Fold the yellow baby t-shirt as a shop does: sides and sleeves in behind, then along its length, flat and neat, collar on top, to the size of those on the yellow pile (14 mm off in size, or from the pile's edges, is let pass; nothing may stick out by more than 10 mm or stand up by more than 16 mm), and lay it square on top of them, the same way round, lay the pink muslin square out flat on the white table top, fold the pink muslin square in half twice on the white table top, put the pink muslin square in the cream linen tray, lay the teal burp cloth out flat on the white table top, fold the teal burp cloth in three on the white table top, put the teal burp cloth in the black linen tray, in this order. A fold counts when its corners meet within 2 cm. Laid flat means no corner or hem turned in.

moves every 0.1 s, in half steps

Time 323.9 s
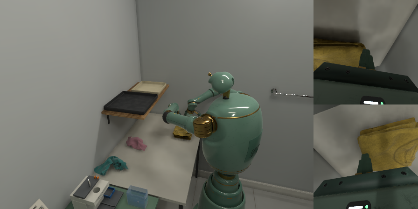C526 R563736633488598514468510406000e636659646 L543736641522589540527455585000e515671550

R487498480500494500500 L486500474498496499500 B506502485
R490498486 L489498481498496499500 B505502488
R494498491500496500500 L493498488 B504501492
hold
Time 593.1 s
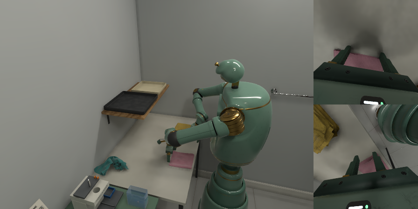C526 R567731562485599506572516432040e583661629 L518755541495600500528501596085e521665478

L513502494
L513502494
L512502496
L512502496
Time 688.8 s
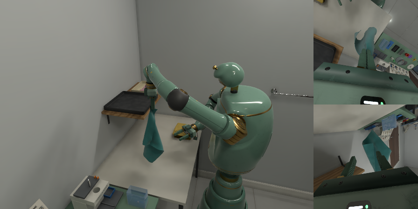C526 R530710544413519454546500411060e616673624 L490630504501600501495501400002e520587438

hold
hold
hold
hold
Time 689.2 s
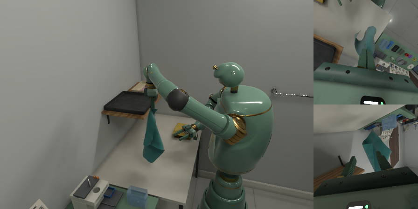C526 R530710544413519454546500411060e616673624 L490630504501600501495501400002e520587438

hold
hold
hold
hold
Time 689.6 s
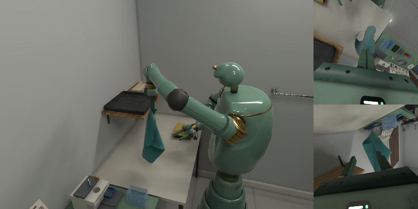C526 R530710544413519454546500411060e616673624 L490630504501600501495501400002e520587438

hold
hold
hold
hold
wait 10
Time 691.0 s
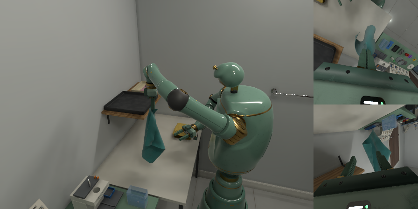C526 R530710544413519454546500411060e616673624 L490630504501600501495501400002e520587438

hold
hold
hold
hold
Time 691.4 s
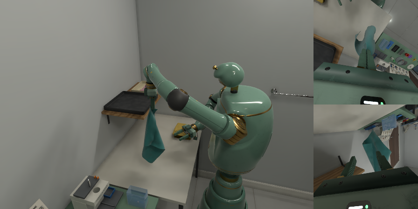C526 R530710544413519454546500411060e616673624 L490630504501600501495501400002e520587438

hold
hold
hold
hold
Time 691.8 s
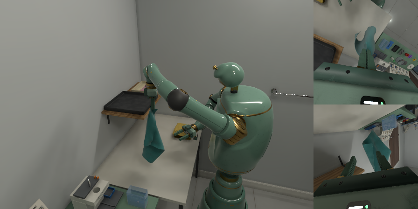C526 R530710544413519454546500411060e616673624 L490630504501600501495501400002e520587438

hold
hold
hold
hold
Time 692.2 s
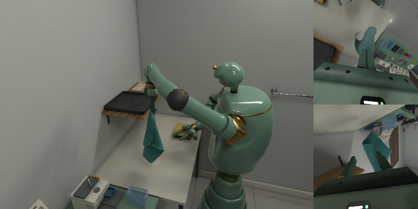C526 R530710544413519454546500411060e616673624 L490630504501600501495501400002e520587438

hold
hold
hold
hold
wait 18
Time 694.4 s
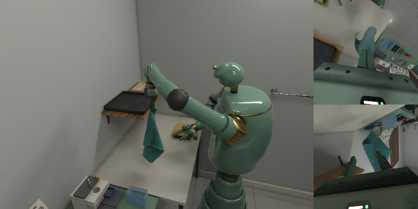C526 R530710544413519454546500411060e616673624 L490630504501600501495501400002e520587438

hold
hold
hold
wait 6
R494498491499504502500
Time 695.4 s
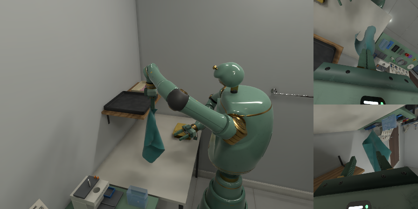C526 R530710544413519454546500411060e616673624 L490630504501600501495501400002e520587438

R489498484499510502497
R486498477500514500507
R485498471500516500500e474532474
R483496470499516502500
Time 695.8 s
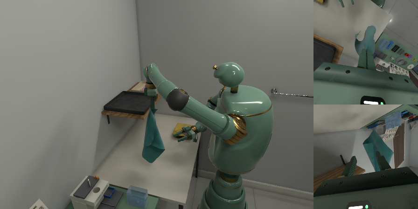C526 R527710539409518462538500408057e612679619 L490630504501600501495501400002e520587438

R482496469501518503497
R480496468500520500500
R480496465500520500496
R480496465499520502500
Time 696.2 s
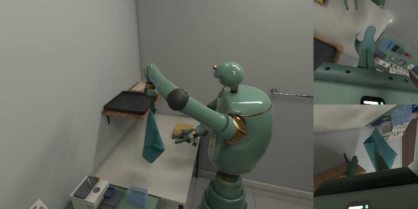C526 R523709533405517475525500403050e608689609 L490630504501600501495501400002e520587438

R478498467499520502500
R479498470499520502500e481538440
R480498473501518503500
R480498475501518503500
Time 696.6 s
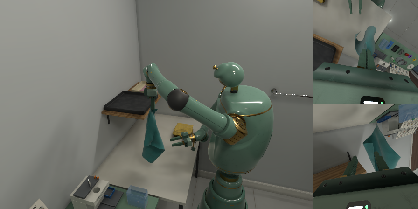C526 R518709526402515489511500401050e604697596 L490630504501600501495501400002e520587438

R479498477501518503500
R477498476501518503500
R476498478499518502496
R474496478499520502500
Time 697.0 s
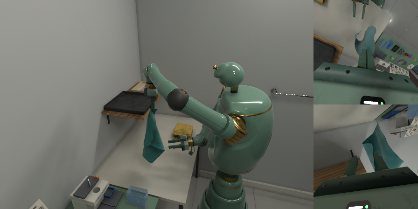C526 R513709521401513502498500400046e601703583 L490630504501600501495501400002e520587438

R474496478501520503500
R475496479501518503500
R477498480501516503500
R479498484501514503500e481502452
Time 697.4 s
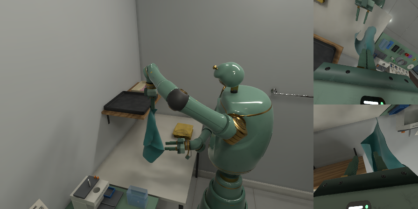C526 R508708517402512514486500401046e598705569 L490630504501600501495501400002e519587438

R480498487501514503500
R483498489499512502500
R489500491500508500500
R496500495500504500500
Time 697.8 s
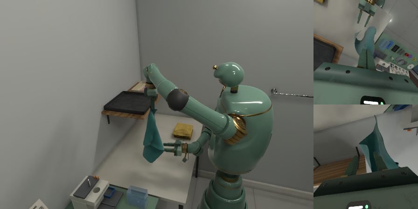C526 R503708514403510524476500403046e596705561 L490630504501600501495501400002e520587438

hold
hold
R493500500
R484500502
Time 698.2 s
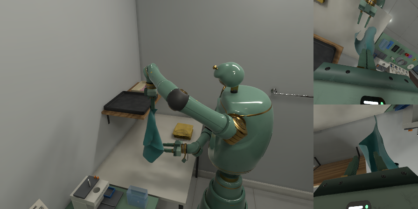C526 R502708514404510525475500403046e595705561 L490630504501600501495501400002e519587438

R479500503
R478500505
R475502505
R472502506
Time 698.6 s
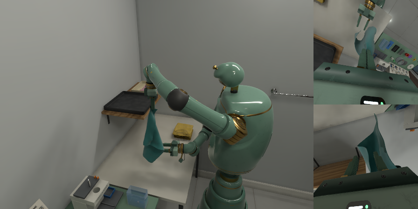C526 R497709515404510525475500403046e592704560 L490630504501600501495501400002e519587438

R472502506
R472500503
R473500504e477490502
R477500506
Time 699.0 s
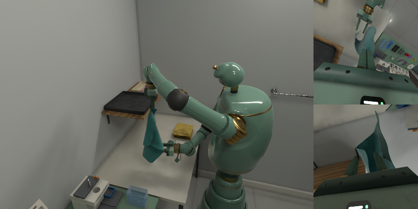C526 R491709516404510525475500403046e588702560 L490630504501600501495501400002e519587438

R482502505
R486500503
hold
hold
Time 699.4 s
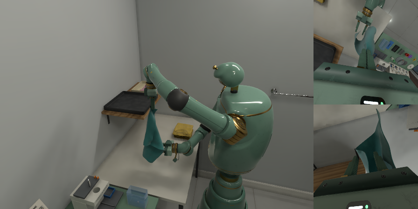C526 R488709517404510525475500403046e586701560 L490630504501600501495501400002e520587438

hold
R502500501500500500495
hold
R502502501500500500495
R503502502500500500495
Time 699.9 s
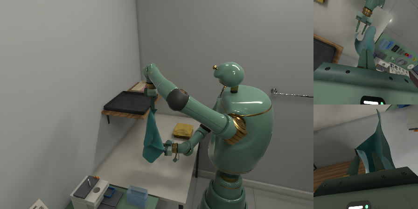C526 R488709517404510525475500403038e586701560 L490630504501600501495501400002e520587438

R503500502501500498495
R503498502501500498495
R502498501500500500495
R500500500499500502495
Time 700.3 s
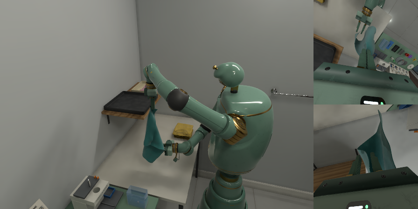C526 R489710518404511525475500403028e586702561 L490630504501600501495501400002e519587438

R500500500500500500495
R501498498502500501495
R503498499500500500495
R502500501500500500495
